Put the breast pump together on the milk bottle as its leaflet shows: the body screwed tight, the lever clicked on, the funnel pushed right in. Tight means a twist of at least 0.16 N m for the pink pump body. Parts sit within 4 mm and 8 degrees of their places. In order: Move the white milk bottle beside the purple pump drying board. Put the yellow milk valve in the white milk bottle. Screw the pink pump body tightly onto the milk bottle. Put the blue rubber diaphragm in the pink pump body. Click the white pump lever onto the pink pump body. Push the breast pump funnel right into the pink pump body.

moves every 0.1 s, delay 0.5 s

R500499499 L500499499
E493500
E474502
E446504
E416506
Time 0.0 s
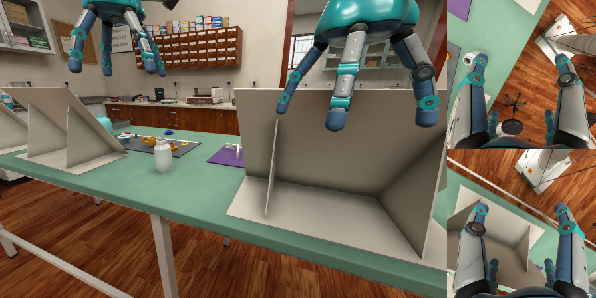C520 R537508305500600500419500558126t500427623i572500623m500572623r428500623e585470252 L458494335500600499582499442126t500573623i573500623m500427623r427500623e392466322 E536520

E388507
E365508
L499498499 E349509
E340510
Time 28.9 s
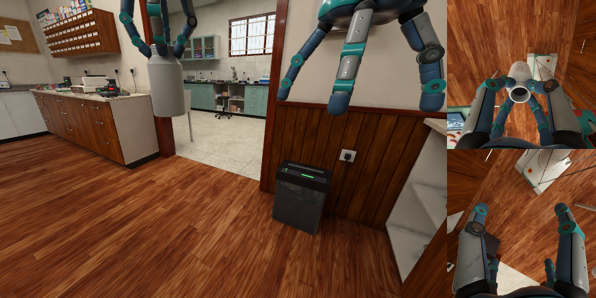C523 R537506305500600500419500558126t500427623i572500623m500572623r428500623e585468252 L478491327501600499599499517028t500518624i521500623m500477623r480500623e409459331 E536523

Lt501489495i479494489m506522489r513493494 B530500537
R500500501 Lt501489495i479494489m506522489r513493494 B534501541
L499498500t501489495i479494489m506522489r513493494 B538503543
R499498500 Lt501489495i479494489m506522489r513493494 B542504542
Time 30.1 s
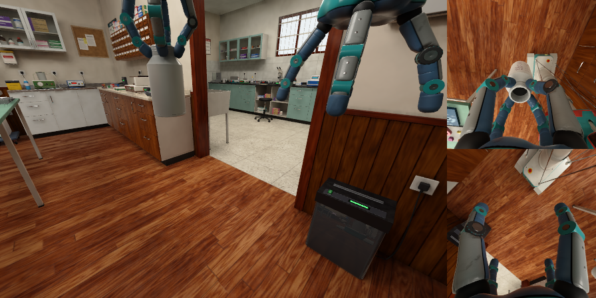C523 R537507305500600500419500558126t500427623i572500623m500572623r428500623e584469253 L478491327501600499599499517028t500518624i521500623m500477623r480500623e409459332 E536523

Lt501489495i479494489m506522489r513493494 B568514536
Lt501489495i479494489m506522489r513493494 B571514538
Lt501489495i479494489m506522489r513493494 B573515539
Lt501489495i479494489m506522489r513493494 B576516540
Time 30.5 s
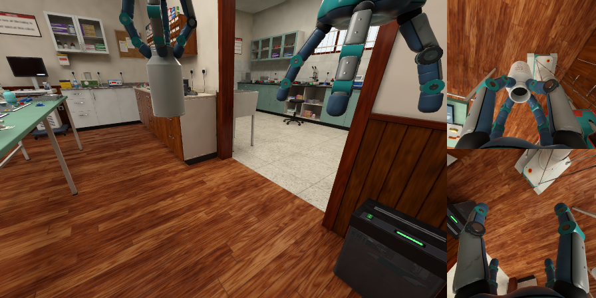C523 R537507305500600500419500558126t500427623i572500623m500572623r428500623e584469253 L478492327501600499599499517028t500518624i522500623m500477623r480500623e409459331 E536523

Lt501489495i479494489m506522489r513493494 B577517542
Lt501489495i479494489m506522489r513493494 B578518543
Lt501489495i479494489m506522489r513493494 B578519542
Lt501489495i479494489m506522489r513493494 B578520541
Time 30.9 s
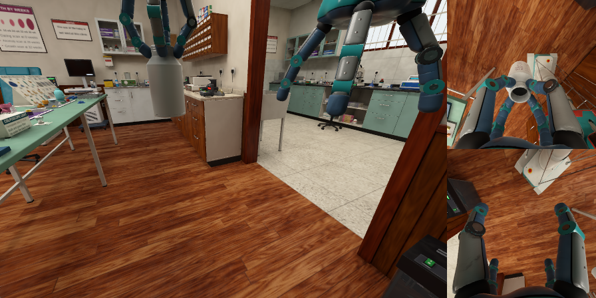C523 R537507305500600500419500558126t500427623i572500623m500572623r428500623e584469253 L478492327501600499599499517028t500518623i522500623m500477623r480500623e409459331 E536523

Lt501489495i479494489m506522489r513493494 B578521542
Lt501489495i479494489m506522489r513493494 B578522542
R499499500 Lt501489495i479494489m506522489r513493494 B577523542
Lt501489495i479494490m506522489r513493494 B576524541
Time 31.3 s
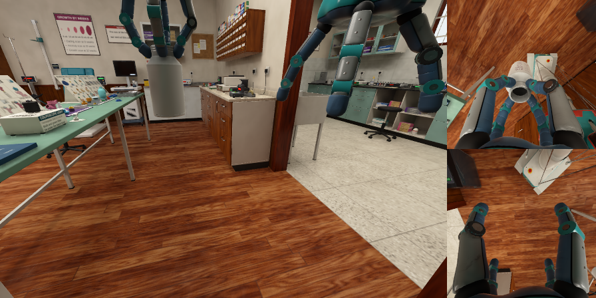C523 R537507305500600500419500558126t500427623i572500623m500572623r428500623e584469253 L478492327501600499599499517028t500518623i522500623m500477623r480500623e409459331 E536523

Lt501489495i479494490m506522489r513493494 B575525540
Lt501489495i479494489m506522489r513493494 B573526539
Lt501489495i479494489m506522489r513493494 B571527537
Lt501489495i479494489m506522489r513493494 B569528535
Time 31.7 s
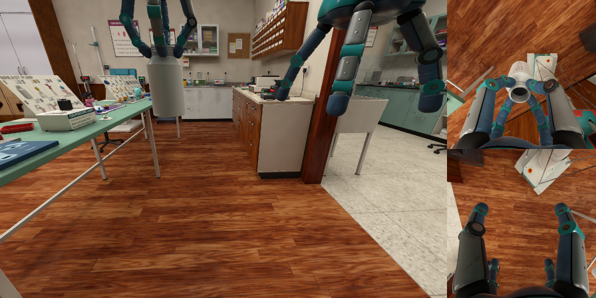C523 R537507305500600500419500558126t500427623i572500623m500572623r428500623e584469253 L478492327501600499599499517028t500518623i522500623m500477623r480500623e409459331 E536523

Lt501489495i479494489m506522489r513493494 B567530534
Lt501489495i479494489m506522489r513493494 B565531533
Lt501489495i479494489m506522489r513493494 B561532530
Lt501489495i479494489m506522489r512493494 B558532527
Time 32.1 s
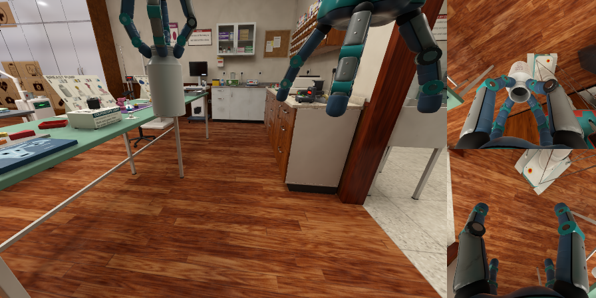C523 R537507305500600500419500558126t500427623i572500623m500572623r428500623e584469253 L478492327501600500599499517028t500518623i522500623m500477623r481500623e409459331 E536523

Lt501489495i479494489m506522489r512493494 B555533524
Lt501489494i479494489m506522489r512493494 B552534522
Lt501489494i479494489m506522489r512493494 B549535520
L499498500t501489494i479494489m506522489r512493494 B545536517
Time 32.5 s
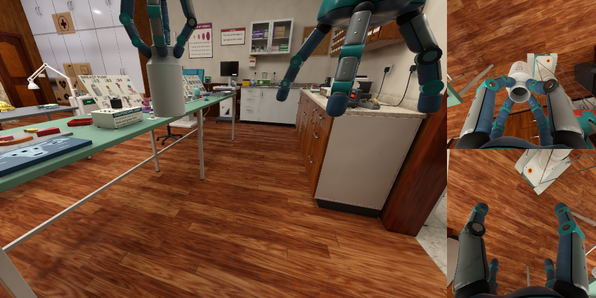C523 R537507305500600500419500558126t500427623i572500623m500572623r428500623e584469253 L478492327501600499599499517028t500518623i522500623m500477623r481500623e409459331 E536523

Lt501489495i479494489m506522489r512493494 B541537514
Lt501489495i478494489m506522489r512493494 B537538511
Lt501489495i478494489m506522489r512493495 B532538508
Lt501489495i478494489m506522489r512493495 B528539504
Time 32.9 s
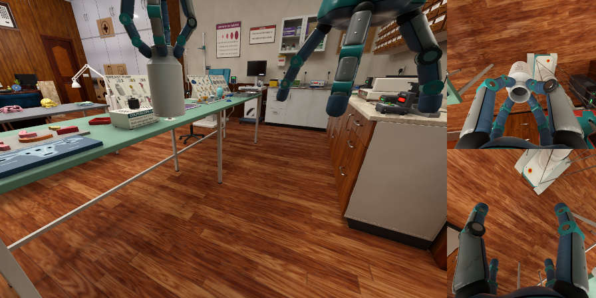C523 R537507305500600500419500558126t500427623i572500623m500572623r428500623e584469253 L478492327501600499599499517028t500518623i522500623m500477623r481500623e409459331 E536523

Lt501489495i478494489m506522489r512494495 B525540500
L500498499t501489495i478494489m506522489r512494495 B520541497
Lt501489495i478494489m506522489r512494495 B516541494
Lt501489495i478494489m506522489r512494495 B513542490
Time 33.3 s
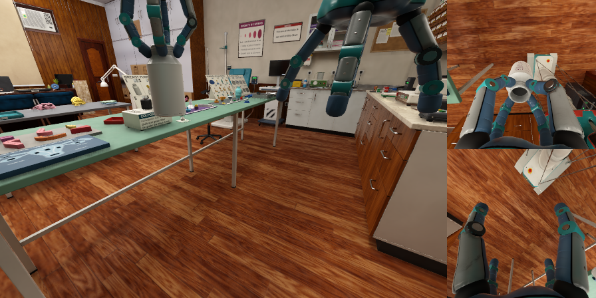C523 R537507305500600500419500558126t500427623i572500623m500572623r428500623e584469253 L478492327501600499599499517028t500518623i522500623m500477623r481500622e409459331 E536523

Lt501489495i478494489m506522489r512494495 B509542487
Lt501489495i478494489m506522489r512494495 B506543483
Lt501489495i478494489m506522489r512494495
Lt501489495i478494489m506522489r512494495 B505543483
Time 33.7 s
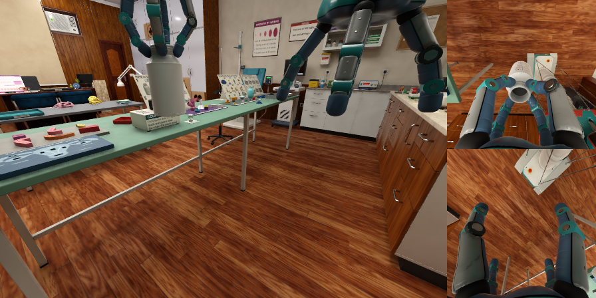C523 R537507305500600500419500558126t500427623i572500623m500572623r428500623e584468252 L478491327501600499599499517028t500518623i522500623m500477623r481500622e409459331 E536523

L501499499t501489495i478494489m506522489r512494495 B510541502
Lt501489495i478494489m506522489r512494495 B518541494
Lt501489495i478494489m506522489r512494495 B524542484
Lt501489495i478494489m506522489r512494495 B529541482
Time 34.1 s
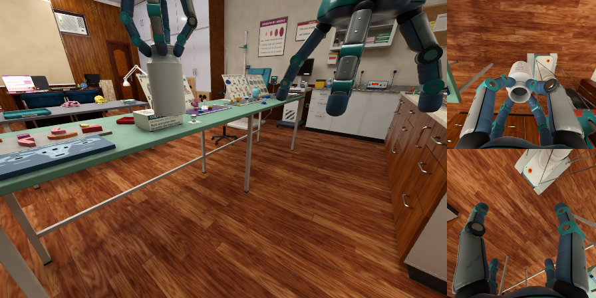C523 R537507305500600500419500558126t500427623i572500623m500572623r428500623e584468252 L478491327501600499599499517028t500518623i522500623m500477623r481500623e409459331 E536523

Lt501489496i478494489m506522489r512494495 B534541481
Lt501489496i478494489m506522489r512494495 B540540481
Lt501489495i478494489m506522489r512494495 B544539481
Lt501489495i478494489m506522489r512494495 B549539481
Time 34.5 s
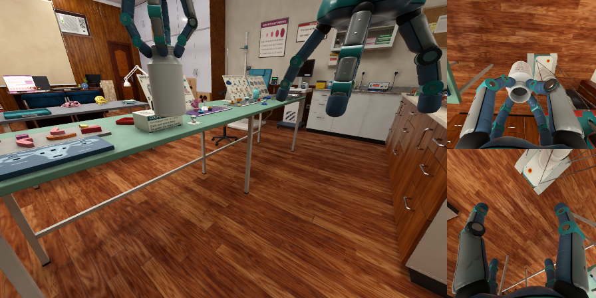C523 R537507305501600500419501558126t500427623i572500623m500572623r428500623e585469253 L478492327501600500599499517028t500518623i522500623m500477623r481500623e410459332 E536523

Lt501489495i478494489m506522489r512494495 B554538481
Lt501489495i478494489m506522489r512494495 B559537482
Lt501489495i478494489m506522489r512494495 B562536483
L501499500t501489495i478494489m506522489r512494495 B565535483
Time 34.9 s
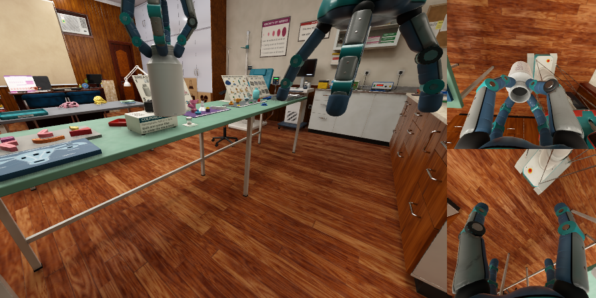C523 R537506305501600500419500558126t500427623i572500623m500572623r428500623e585469253 L478491327501600500599499517028t500518623i522500623m500477623r481500623e410459332 E536523

Lt501489495i478494489m506522489r512494495 B569534482
Lt501489495i478494489m506522489r512494495 B571534482
Lt501489495i478494489m506522489r512494495 B573533483
Lt501489495i478494489m506522489r512494495 B574532483
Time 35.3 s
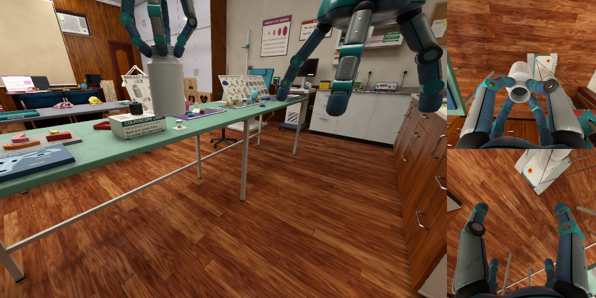C523 R537506305501600500419500558126t500427623i572500623m500572623r428500623e585469253 L478491327501600500599499517028t500518623i522500623m500477623r481500623e409459332 E536523

Lt501489495i478494489m506522489r512494495 B575531483
Lt501489495i478494489m506522489r512494495 B576530483
R500499499 Lt501489495i478494489m506522489r512494495 B576529483
Lt501489495i478494489m506522489r512494495 B575528483
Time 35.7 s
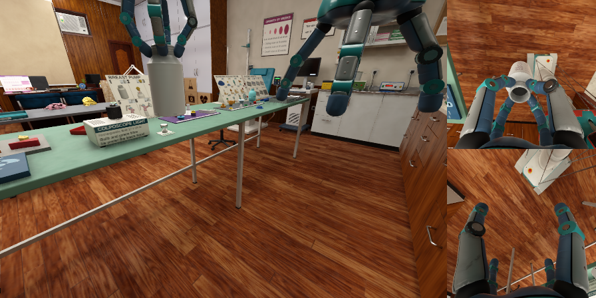C523 R537506305500600500419500558126t500427623i572500623m500572623r428500623e584469253 L478491327501600499599499517028t500518623i522500623m500477623r481500623e409459331 E536523

Lt501489495i478494489m506522489r512494495 B574527483
Lt501489495i478494489m506522489r512494495 B572526483
Lt501489495i478494489m506522489r512494495 B571525483
Lt501489495i478494489m506522489r512494495 B568524483
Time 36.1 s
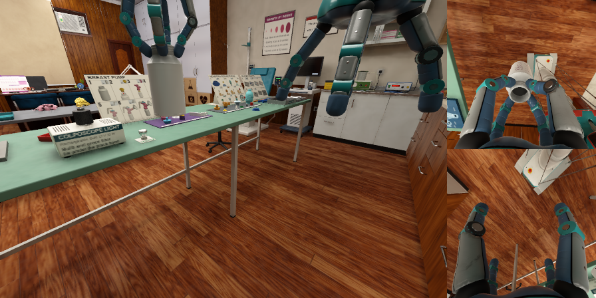C523 R537506305500600500419500558126t500427623i572500623m500572623r428500623e584469253 L478491327501600499599499517028t500518623i522500623m500477623r481500623e409459331 E536523

Lt501489495i478494489m506522489r512494495 B565523482
Lt501489495i478494489m506522489r512494495 B563522482
Lt501489495i478494489m506522489r512494495 B559522482
Lt501489495i478494489m506522489r512494495 B554521481
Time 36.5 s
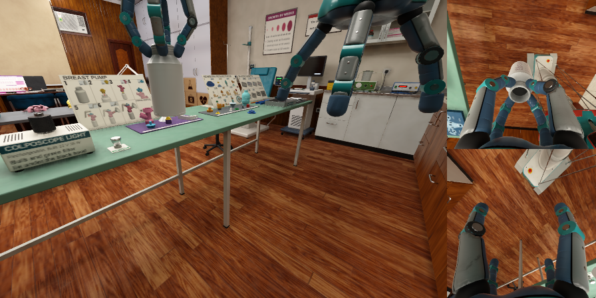C523 R537507305500600500419500558126t500427623i572500623m500572623r428500623e584469252 L478491327501600499599499517028t500518623i522500623m500477623r481500623e409459331 E536523

Lt501489495i478494489m506522489r512494495 B549520480
Lt501489495i478494489m506522489r512494495 B544520480
Lt501489495i478494489m506522489r512494495 B539519480
Lt501489495i478494489m506522489r512494495 B535519480
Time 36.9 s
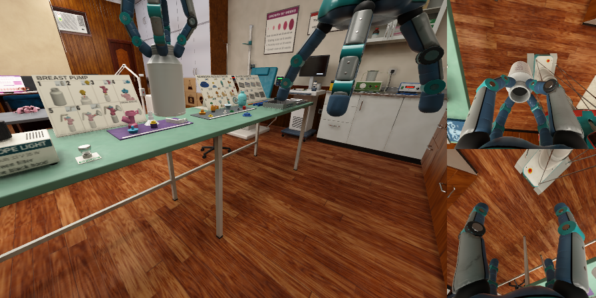C523 R537507305500600500419500558126t500427623i572500623m500572623r428500623e584469252 L478491327501600499599499517028t500518623i522500623m500477623r481500623e409459331 E536523

Lt501489495i478494489m506522489r512494495 B530519479
Lt501489495i478494489m506522489r512494495 B523518478
Lt501489495i478494489m506522489r512494495 B517518478
L499498497t501489495i478494489m506522489r512494495 B512518478
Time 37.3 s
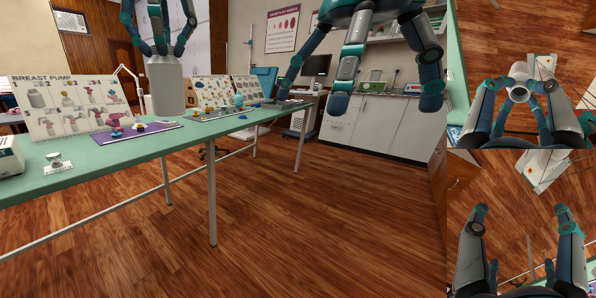C523 R537507305500600500419500558126t500427623i572500623m500572623r428500623e584469252 L478491327501600499599499517028t500518623i522500623m500477623r481500623e409459331 E536523

R500498499 Lt501489495i478494489m506522489r512494495
Lt501489495i478494489m506522489r512494495
Lt501489495i478494489m506522489r512494495
Lt501489495i478494489m506522489r512494495
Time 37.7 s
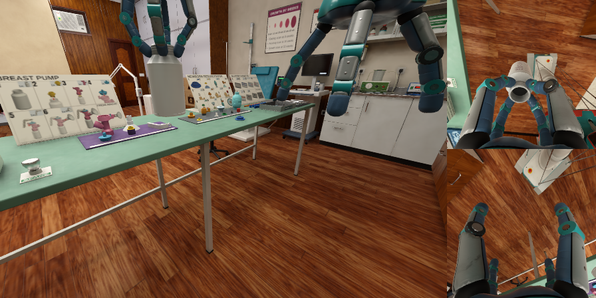C523 R537507305500600500419500558126t500427623i572500623m500572623r428500623e584468252 L478492327501600499599499517028t500518623i522500623m500477623r481500623e409459331 E536523

Lt501489495i478494489m506522489r512494495
Lt501489495i478494489m506522489r512494495
Lt501489495i478494489m506522489r512494495
Lt501489495i478494489m506522489r512494495
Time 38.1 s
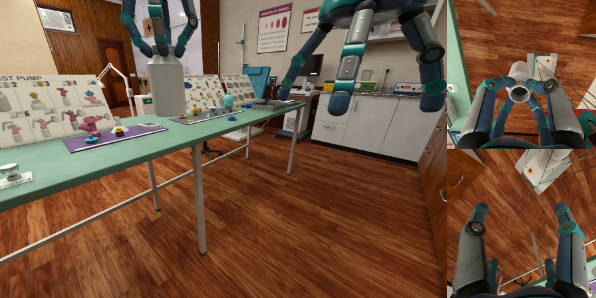C523 R537507305500600500419500558126t500427623i572500623m500572623r428500623e584468252 L479492327501600499599499517028t500518623i522500623m500477623r481500623e409459331 E536523

Lt501489495i478494489m506522489r512494495
Lt501489495i478494489m506522489r512494495
Lt501489495i478494489m506522489r512494495 B501500501
Lt501488495i478494489m506522489r512494495 B504500506
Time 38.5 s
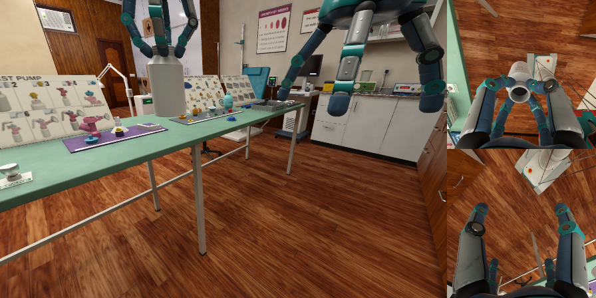C523 R537507305500600500419500558126t500427623i572500623m500572623r428500623e584469252 L479492327501600499599499517028t500518623i522500623m500477623r481500623e409459331 E536523

Lt501488495i478494489m506522489r512494495 B511500516
Lt501489495i478494489m506522489r512494495 B518501526
R500500502 L500500502t501488494i478494489m506522489r512494495 B525502533
Lt501488494i478494489m506522489r512494495 B530502539
